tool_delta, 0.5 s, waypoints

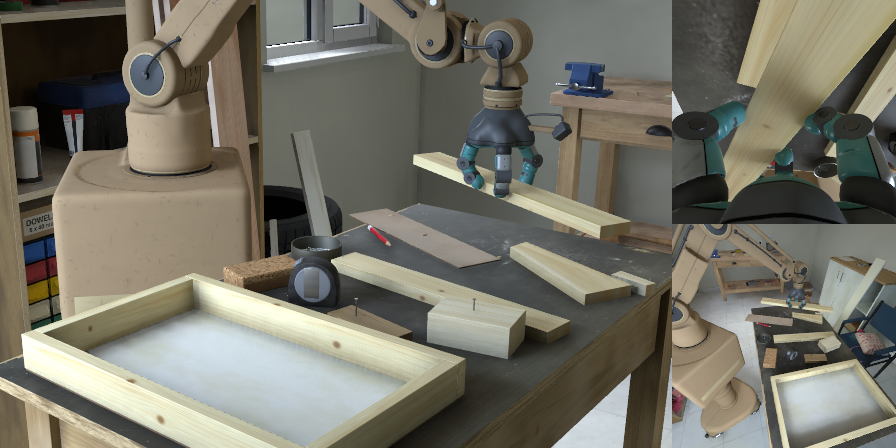R 259 361 1418, 1 100 0, -89 1 -45, 61, tips 0 -53 120, 30 17 117, -30 17 117. Camera 499, 0 29 96, 100 0 0

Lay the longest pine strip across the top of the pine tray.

R566681498499500555485t500521495i493496497m506496497
